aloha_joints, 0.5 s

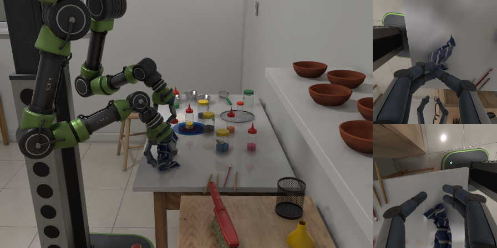R joints -33 -27 133 -22 -72 -146, 321 -112 85, 0 0 -100, -100 1 0, 30, tips 0 -24 145, 12 23 146, -12 23 146. L joints -31 -29 144 -15 -77 -147, 309 99 142, 1 -14 -99, 100 2 1, 0, tips 0 4 141, 12 -7 145, -12 -7 145. Torso joints 618. Base. Camera 507 -1347 728, -7 93 -37, 100 7 -1
[-0.536, -0.498, 2.505, -0.261, -1.336, -2.568, 0.00, 0.000, 0.004, 0.141, 0.012, -0.007, 0.145, -0.012, -0.007, 0.145, -0.573, -0.473, 2.327, -0.381, -1.261, -2.555, 0.24, 0.000, -0.024, 0.145, 0.012, 0.023, 0.146, -0.012, 0.023, 0.146, 0.618, 0.000, 0.000, 0.000]

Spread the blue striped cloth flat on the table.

[-0.517, -0.394, 2.515, -0.267, -1.453, -2.585, 0.00, 0.000, -0.009, 0.135, 0.012, 0.006, 0.139, -0.012, 0.006, 0.138, -0.511, -0.450, 2.328, -0.319, -1.255, -2.592, 0.24, 0.000, -0.024, 0.145, 0.012, 0.023, 0.146, -0.012, 0.023, 0.147, 0.618, 0.000, 0.000, 0.000]
